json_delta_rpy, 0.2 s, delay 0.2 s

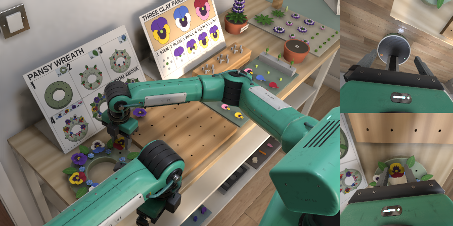R 652 -205 76, 1 0 -100, -100 1 -1, 44. L 359 22 232, -1 0 -100, 0 -100 0, 110. Base. Camera 144 382 1019, 34 -60 -72, -85 -53 4

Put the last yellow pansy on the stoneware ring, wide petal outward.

{"right": {"position": {"x": 0.2, "y": 1.7, "z": -3.7}, "grip": 0.31}}
